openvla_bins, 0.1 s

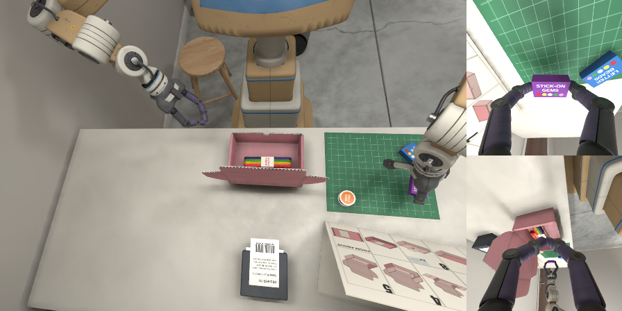R -90 -101 698, 62 47 62, 42 -87 24, 0, tips 0 -4 146, 0 7 147. L 496 87 649, 42 44 79, 32 -89 33, 54, tips 0 46 146, 0 -24 147. Base. Camera 1573, -15 -34 -93

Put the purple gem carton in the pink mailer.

128 128 128 128 128 128 0 128 128 128 128 128 128 117 124 128 130 132 140 79 128 128 128 128 128 128 128 128 128
